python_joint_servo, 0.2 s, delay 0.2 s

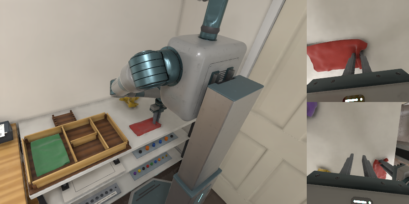R joints 57 43 -78 82 81 -81 -34, 571 -301 108, -22 13 -97, -91 33 25, 34. L joints 54 -6 -107 80 55 -76 -84, 396 -148 3, 0 4 -100, -1 -100 -4, 19. Torso joints 929. Base. Camera -319 550 855, 62 -56 -56, -60 -79 12
right.servo_j([0.988, 0.755, -1.356, 1.425, 1.422, -1.421, -0.596])
right.gripper.move(0.034)
left.servo_j([0.936, -0.108, -1.876, 1.396, 0.962, -1.324, -1.459])
left.gripper.move(0.019)
torso.move(0.929)
base.move(0.000, 0.000, 0.000)

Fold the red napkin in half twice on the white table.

right.servo_j([0.988, 0.755, -1.356, 1.424, 1.422, -1.421, -0.597])
left.servo_j([0.934, -0.103, -1.880, 1.392, 0.963, -1.324, -1.465])
left.gripper.move(0.013)
